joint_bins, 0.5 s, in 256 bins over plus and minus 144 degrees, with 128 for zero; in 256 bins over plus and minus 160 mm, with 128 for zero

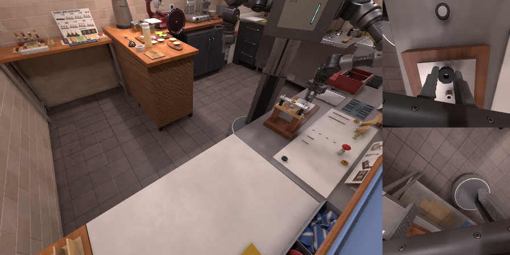R joints 120 51 -125 125 -71 10 -135, 431 -351 1186, 0 0 -100, -91 -42 0, 110. L joints 67 37 -118 130 -67 -40 137, 277 250 931, -1 0 -100, 67 74 0, 27. Torso joints 939. Base. Camera 1477 -88 1580, -64 -30 -71, -44 90 0

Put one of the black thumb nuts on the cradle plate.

128 128 128 128 128 128 128 255 127 128 128 127 129 127 126 0 128 128 128 128
